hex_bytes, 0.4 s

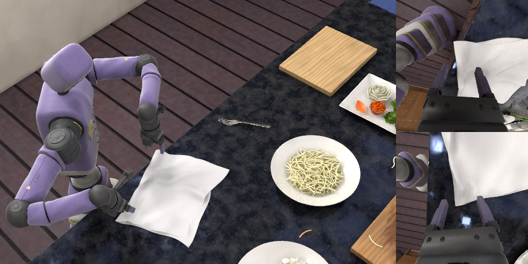R -325 1363 887, 18 90 39, 88 3 -47, 57. L -240 1372 1127, 0 100 -1, 90 0 -44, 52. Camera 1440, -5 75 65, 100 6 0

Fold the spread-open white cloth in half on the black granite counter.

7CD7C580780F8107AB3C482E80180A8008008003C7
